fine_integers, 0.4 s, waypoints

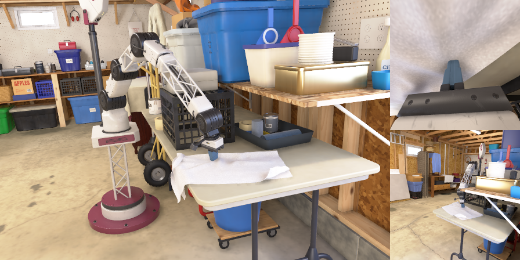R 429 -998 758, 12 14 -98, -46 89 7, 0. Camera -3 -2274 1270, 25 93 -27, 96 -28 -6
42933,-99756,75821,-6980,29089,1630,0

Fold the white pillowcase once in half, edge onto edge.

48379,-97914,75640,-4509,29284,2302,0
